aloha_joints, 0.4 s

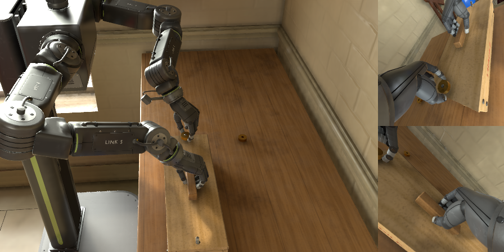R joints 51 101 -71 123 68 -35 30, 410 -412 109, 0 2 -100, 100 9 0, 17, tips 13 23 105, 18 53 105, 3 53 105, -11 51 103, -23 52 91. L joints 82 -8 -96 93 47 -69 69, 407 -226 112, 1 0 -100, -77 64 -1, 15, tips 3 -21 104, 22 -60 105, 6 -37 59, -8 -35 52, -18 -34 47. Torso joints 743. Base. Camera 349 -1167 893, 6 78 -62, 100 -7 0
[1.425, -0.138, -1.677, 1.617, 0.814, -1.212, 1.207, 0.19, 0.003, -0.021, 0.104, 0.022, -0.060, 0.105, 0.006, -0.037, 0.059, -0.008, -0.035, 0.052, -0.018, -0.034, 0.047, 0.884, 1.763, -1.236, 2.139, 1.179, -0.613, 0.523, 0.21, 0.013, 0.023, 0.105, 0.018, 0.053, 0.105, 0.003, 0.053, 0.105, -0.011, 0.051, 0.103, -0.023, 0.052, 0.091, 0.743, 0.000, 0.000, 0.000]

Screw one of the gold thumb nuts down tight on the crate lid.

[1.425, -0.137, -1.677, 1.619, 0.813, -1.211, 1.208, 0.24, 0.012, -0.018, 0.104, 0.012, -0.062, 0.105, 0.006, -0.037, 0.059, -0.008, -0.035, 0.053, -0.018, -0.035, 0.046, 0.884, 1.765, -1.235, 2.141, 1.180, -0.614, 0.524, 0.02, 0.014, 0.046, 0.097, 0.017, 0.038, 0.100, 0.003, 0.050, 0.103, -0.010, 0.047, 0.101, -0.023, 0.052, 0.091, 0.743, 0.000, 0.000, 0.000]
